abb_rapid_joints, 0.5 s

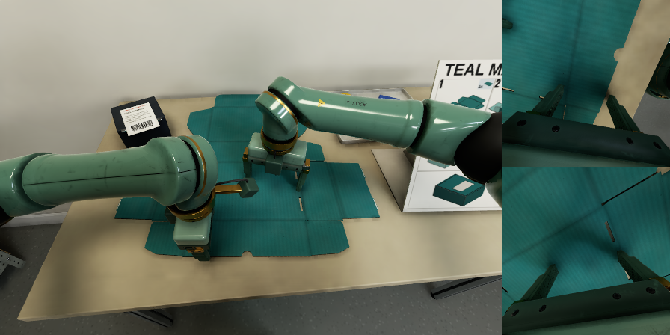R joints 94 19 -90 89 -134 105 -128, 531 -52 15, 0 0 -100, -25 -97 0, 110. L joints 80 30 -78 127 114 -128 49, 394 87 31, 6 1 -100, -100 -1 -6, 80. Torso joints 205. Base. Head 0 50. Camera 203 0 453, 64 0 -77, 0 -100 0
T_ROB_R: MoveAbsJ [93.7,18.6,-89.6,89.2,-133.6,105.0,-127.9], vmax, fine, tool0;
T_ROB_R: g_MoveTo 109.9;
T_ROB_L: MoveAbsJ [80.0,29.6,-78.5,127.3,114.3,-128.1,49.4], vmax, fine, tool0;
T_ROB_L: g_MoveTo 80.0;
Set_torso [204.8];
Set_base [0.0,0.0,0.0];
Set_head [0.1,50.0];

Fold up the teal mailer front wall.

T_ROB_R: MoveAbsJ [92.5,18.5,-90.0,88.7,-134.0,103.8,-127.9], vmax, fine, tool0;
T_ROB_R: g_MoveTo 110.0;
T_ROB_L: MoveAbsJ [76.8,29.5,-77.9,126.9,111.7,-128.7,48.6], vmax, fine, tool0;
Set_base [0.0,-0.2,0.0];
